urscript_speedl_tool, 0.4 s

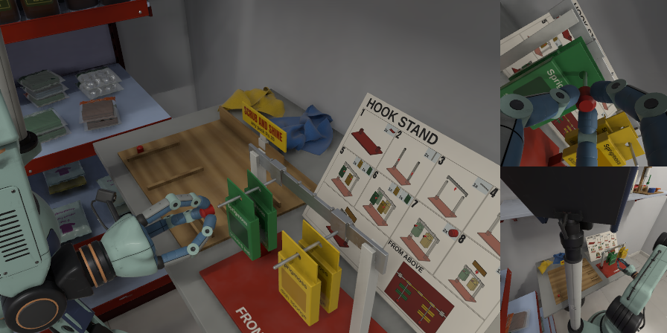R -92 449 515, 84 -4 53, 45 -50 -75, 13, tips 0 -13 147, 15 7 147, -10 10 147. Base. Camera 672, -2 58 82, 100 4 0

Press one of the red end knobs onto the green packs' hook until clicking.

speedl(in_tool([-0.001, 0.002, 0.014, -0.02, 0.03, 0.00]), a=5)
rq_move(255)
set_thumb([0.000, 0.000, 0.000])
set_index([0.000, 0.000, 0.000])
set_middle([0.000, 0.000, 0.000])
set_base([0.000, 0.000, 0.000])
